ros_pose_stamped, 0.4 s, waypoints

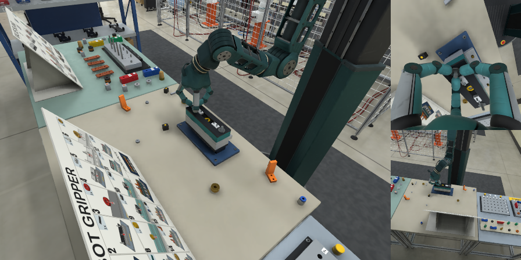R 438 63 98, 0 0 -100, -82 58 0, 18, tips 0 -17 136, 15 8 135, -15 9 135. Base. Camera 539 658 551, -13 -72 -68, -99 14 4
pose: {position: {x: 0.4376, y: 0.0634, z: 0.0981}, orientation: {x: -0.459, y: 0.888, z: 0.000, w: 0.001}}
gripper: {position: 0.0177}
thumb: {thumb_x: 0.0000, thumb_y: -0.0174, thumb_z: 0.1360}
index: {index_x: 0.0147, index_y: 0.0085, index_z: 0.1353}
middle: {middle_x: -0.0148, middle_y: 0.0085, middle_z: 0.1354}
base: {forward: 0.0000, left: 0.0000, turn_left: 0.000}

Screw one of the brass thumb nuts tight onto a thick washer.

pose: {position: {x: 0.4373, y: 0.0656, z: 0.1077}, orientation: {x: -0.463, y: 0.887, z: 0.000, w: 0.000}}
gripper: {position: 0.0400}
thumb: {thumb_x: 0.0000, thumb_y: -0.0284, thumb_z: 0.1368}
index: {index_x: 0.0246, index_y: 0.0140, index_z: 0.1364}
middle: {middle_x: -0.0247, middle_y: 0.0140, middle_z: 0.1364}
base: {forward: 0.0002, left: 0.0000, turn_left: 0.000}
